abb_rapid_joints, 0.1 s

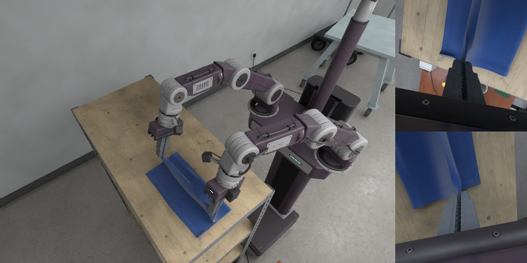R joints 2 44 43 0 75 -93, 616 -204 1344, 31 -1 -95, 95 3 31, 4. L joints -13 45 42 -4 76 -75, 604 81 1343, 31 0 -95, -95 -2 -31, 4. Torso joints 898. Camera 824 303 2082, -39 -52 -76, -79 61 -1
T_ROB_R: MoveAbsJ [1.8,44.3,42.6,0.2,74.8,-93.4], vmax, fine, tool0;
T_ROB_R: g_MoveTo 3.7;
T_ROB_L: MoveAbsJ [-13.0,44.5,42.4,-4.2,75.6,-75.2], vmax, fine, tool0;
T_ROB_L: g_MoveTo 3.9;
Set_torso [898.2];

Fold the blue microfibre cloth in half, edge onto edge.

T_ROB_R: MoveAbsJ [1.7,48.0,44.6,0.5,67.3,-93.4], vmax, fine, tool0;
T_ROB_R: g_MoveTo 0.3;
T_ROB_L: MoveAbsJ [-12.6,48.5,43.5,-4.9,68.6,-74.8], vmax, fine, tool0;
T_ROB_L: g_MoveTo 0.0;
